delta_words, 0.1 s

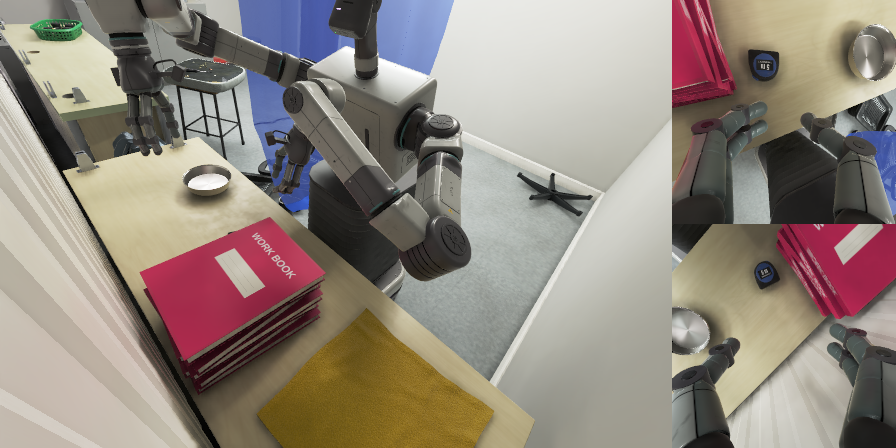R -320 322 574, 17 97 -19, 4 -20 -98, 99, tips 0 -59 146, 12 58 147, -12 58 147. L -95 442 635, -40 92 2, -36 -18 91, 36, tips 0 27 146, 12 -26 146, -12 -26 147. Camera 633, 8 67 74, 99 -11 0

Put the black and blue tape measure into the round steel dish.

R right 14 down 19 away 1 cw 6 tipright 2 open 1t500500500i500500500m500500500 L right 46 down 9 near 31 tipaway 3 ccw 9 tipright 3t500500500i500501500m500501500
